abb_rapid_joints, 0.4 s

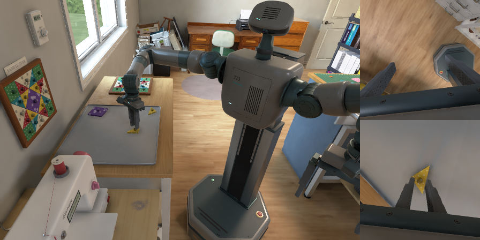R joints 54 82 -63 126 -99 86 38, 420 -456 888, 0 0 -100, 8 -100 0, 28. L joints -13 119 20 120 117 -80 36, 440 434 1118, 0 0 -100, 0 -100 0, 128. Torso joints 702. Base. Camera 954 390 1594, -60 -57 -56, -71 70 5
T_ROB_R: MoveAbsJ [54.0,82.0,-62.7,125.8,-98.8,86.1,38.3], vmax, fine, tool0;
T_ROB_R: g_MoveTo 28.3;
T_ROB_L: MoveAbsJ [-13.5,118.9,20.2,120.1,116.9,-80.1,36.3], vmax, fine, tool0;
T_ROB_L: g_MoveTo 128.0;
Set_torso [701.7];
Set_base [0.0,0.0,0.0];

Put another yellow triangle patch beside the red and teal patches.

T_ROB_R: MoveAbsJ [52.2,81.2,-63.7,125.1,-100.8,84.3,38.5], vmax, fine, tool0;
Set_base [0.1,0.1,0.0];
